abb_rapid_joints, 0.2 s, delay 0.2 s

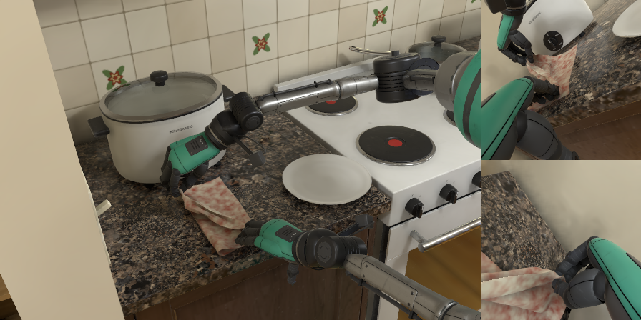R joints -34 67 36 98 58 -39 -8, 452 -598 65, 21 -34 -92, 98 8 20, 0, tips 16 45 122, 20 57 126, 4 54 123, -13 51 122, -28 52 110. L joints 65 -22 -99 57 -139 20 -150, 346 -400 -10, 11 -39 -92, -25 88 -40, 96, tips 15 12 123, 21 -106 124, 4 -106 125, -13 -107 122, -28 -104 102. Torso joints 321. Camera 669 220 669, -34 -77 -54, -90 44 -6
T_ROB_R: MoveAbsJ [-34.4,67.0,36.3,98.5,57.8,-38.6,-8.4], vmax, fine, tool0;
T_ROB_R: g_MoveTo 0.0;
T_ROB_R: Set_thumb [15.6,45.0,121.5];
T_ROB_R: Set_index [20.1,57.1,125.8];
T_ROB_R: Set_middle [3.9,53.8,123.5];
T_ROB_R: Set_ring [-12.6,50.6,121.9];
T_ROB_R: Set_little [-27.9,52.0,109.5];
T_ROB_L: MoveAbsJ [65.1,-21.9,-99.3,57.5,-139.3,19.6,-150.0], vmax, fine, tool0;
T_ROB_L: g_MoveTo 96.0;
T_ROB_L: Set_thumb [15.0,12.1,123.0];
T_ROB_L: Set_index [21.2,-106.0,123.7];
T_ROB_L: Set_middle [4.1,-106.4,125.2];
T_ROB_L: Set_ring [-12.5,-106.9,121.6];
T_ROB_L: Set_little [-28.1,-104.4,102.2];
Set_torso [320.9];

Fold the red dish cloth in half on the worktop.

T_ROB_R: MoveAbsJ [-35.6,60.4,36.6,100.7,49.3,-31.4,-9.8], vmax, fine, tool0;
T_ROB_R: Set_thumb [18.3,61.2,113.9];
T_ROB_R: Set_index [19.6,41.1,119.5];
T_ROB_R: Set_middle [4.5,51.0,122.6];
T_ROB_R: Set_ring [-12.6,50.5,121.9];
T_ROB_L: MoveAbsJ [65.3,-22.2,-99.7,57.0,-138.3,19.8,-150.3], vmax, fine, tool0;
T_ROB_L: Set_thumb [15.0,12.0,123.1];
T_ROB_L: Set_index [21.2,-105.8,123.8];
T_ROB_L: Set_middle [4.0,-103.1,125.8];
